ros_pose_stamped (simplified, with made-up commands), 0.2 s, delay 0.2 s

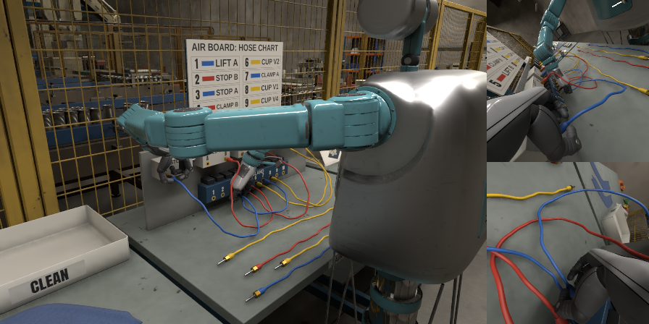R 548 40 50, 36 -27 -89, 1 96 -29, 10, tips 17 29 107, 18 64 108, 7 44 74. L 544 305 178, 2 0 -100, 0 100 0, 9, tips 18 -30 106, 18 -64 107, 6 -44 73. Base. Camera -262 826 541, 68 -67 -30, -70 -71 0
right_pose: {position: {x: 0.5479, y: 0.0402, z: 0.0498}, orientation: {x: -0.021, y: 0.973, z: -0.145, w: 0.181}}
right_gripper: {position: 0.0102}
right_thumb: {thumb_x: 0.0168, thumb_y: 0.0287, thumb_z: 0.1065}
right_index: {index_x: 0.0177, index_y: 0.0642, index_z: 0.1077}
right_middle: {middle_x: 0.0066, middle_y: 0.0436, middle_z: 0.0739}
left_pose: {position: {x: 0.5436, y: 0.3052, z: 0.1782}, orientation: {x: -0.001, y: 1.000, z: 0.001, w: 0.009}}
left_gripper: {position: 0.0088}
left_thumb: {thumb_x: 0.0179, thumb_y: -0.0299, thumb_z: 0.1063}
left_index: {index_x: 0.0180, index_y: -0.0639, index_z: 0.1074}
left_middle: {middle_x: 0.0064, middle_y: -0.0435, middle_z: 0.0731}
base: {forward: 0.0000, left: 0.0000, turn_left: 0.000}

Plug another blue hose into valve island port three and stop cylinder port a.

right_pose: {position: {x: 0.5445, y: 0.0404, z: 0.0490}, orientation: {x: -0.022, y: 0.973, z: -0.145, w: 0.180}}
right_gripper: {position: 0.0080}
right_thumb: {thumb_x: 0.0174, thumb_y: 0.0320, thumb_z: 0.1065}
right_index: {index_x: 0.0182, index_y: 0.0612, index_z: 0.1077}
right_middle: {middle_x: 0.0066, middle_y: 0.0436, middle_z: 0.0741}
left_pose: {position: {x: 0.5403, y: 0.3046, z: 0.1775}, orientation: {x: 0.001, y: 1.000, z: 0.000, w: 0.008}}
left_gripper: {position: 0.0067}
left_thumb: {thumb_x: 0.0177, thumb_y: -0.0329, thumb_z: 0.1062}
left_index: {index_x: 0.0180, index_y: -0.0609, index_z: 0.1074}
left_middle: {middle_x: 0.0064, middle_y: -0.0435, middle_z: 0.0741}
